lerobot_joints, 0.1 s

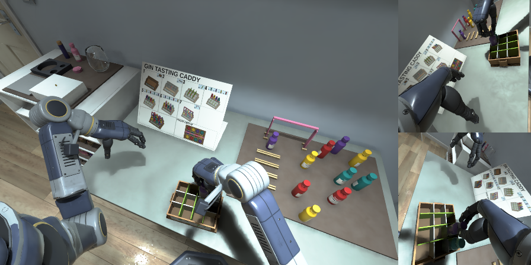R joints -2 4 -33 117 8 -82 -8, 358 25 139, 2 1 -100, 69 72 2, 15, tips 16 30 124, 24 58 125, 7 61 125, -10 43 55, -22 42 51. L joints 43 29 -13 97 50 -115 -65, 428 300 183, 0 0 -100, -50 87 0, 96, tips 15 12 123, 21 -106 124, 4 -106 125, -13 -107 122, -28 -104 102. Torso joints 635. Base. Camera 109 10 711, 63 8 -78, 12 -99 0
{"right_j1.pos": -2.4, "right_j2.pos": 4.3, "right_j3.pos": -33.3, "right_j4.pos": 116.8, "right_j5.pos": 8.2, "right_j6.pos": -82.5, "right_j7.pos": -8.4, "right_grip.pos": 15, "right_thumb_x.pos": 15.7, "right_thumb_y.pos": 30.0, "right_thumb_z.pos": 124.5, "right_index_x.pos": 24.2, "right_index_y.pos": 58.3, "right_index_z.pos": 125.3, "right_middle_x.pos": 6.5, "right_middle_y.pos": 60.7, "right_middle_z.pos": 124.8, "right_ring_x.pos": -9.7, "right_ring_y.pos": 43.3, "right_ring_z.pos": 55.4, "right_little_x.pos": -21.9, "right_little_y.pos": 42.0, "right_little_z.pos": 50.6, "left_j1.pos": 43.1, "left_j2.pos": 29.1, "left_j3.pos": -13.4, "left_j4.pos": 96.6, "left_j5.pos": 49.6, "left_j6.pos": -115.4, "left_j7.pos": -65.2, "left_grip.pos": 100, "left_thumb_x.pos": 15.0, "left_thumb_y.pos": 12.0, "left_thumb_z.pos": 123.1, "left_index_x.pos": 21.1, "left_index_y.pos": -105.7, "left_index_z.pos": 124.2, "left_middle_x.pos": 4.0, "left_middle_y.pos": -106.2, "left_middle_z.pos": 125.3, "left_ring_x.pos": -12.5, "left_ring_y.pos": -106.9, "left_ring_z.pos": 121.5, "left_little_x.pos": -28.2, "left_little_y.pos": -104.4, "left_little_z.pos": 102.2, "t1.pos": 635.0, "forward.pos": 0.0, "left.pos": 0.0, "turn_left.pos": 0.0}

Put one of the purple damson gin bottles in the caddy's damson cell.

{"right_j1.pos": -1.9, "right_j2.pos": 1.9, "right_j3.pos": -33.0, "right_j4.pos": 115.2, "right_j5.pos": 7.6, "right_j6.pos": -79.0, "right_j7.pos": -10.1, "right_grip.pos": 0, "right_thumb_x.pos": 16.5, "right_thumb_y.pos": 41.0, "right_thumb_z.pos": 121.4, "right_index_x.pos": 22.5, "right_index_y.pos": 54.1, "right_index_z.pos": 123.7, "right_middle_x.pos": 6.1, "right_middle_y.pos": 53.2, "right_middle_z.pos": 121.4, "right_ring_x.pos": -9.8, "right_ring_y.pos": 43.5, "right_ring_z.pos": 55.3, "right_little_x.pos": -21.3, "right_little_y.pos": 41.1, "right_little_z.pos": 51.3, "left_j1.pos": 43.1, "left_j2.pos": 29.1, "left_j3.pos": -13.4, "left_j4.pos": 96.6, "left_j5.pos": 49.5, "left_j6.pos": -115.4, "left_j7.pos": -65.3, "left_grip.pos": 100, "left_thumb_x.pos": 15.0, "left_thumb_y.pos": 12.0, "left_thumb_z.pos": 123.1, "left_index_x.pos": 21.1, "left_index_y.pos": -105.7, "left_index_z.pos": 124.2, "left_middle_x.pos": 4.0, "left_middle_y.pos": -106.2, "left_middle_z.pos": 125.3, "left_ring_x.pos": -12.6, "left_ring_y.pos": -106.9, "left_ring_z.pos": 121.5, "left_little_x.pos": -28.2, "left_little_y.pos": -104.4, "left_little_z.pos": 102.2, "t1.pos": 635.0, "forward.pos": -0.1, "left.pos": 0.1, "turn_left.pos": 0.0}
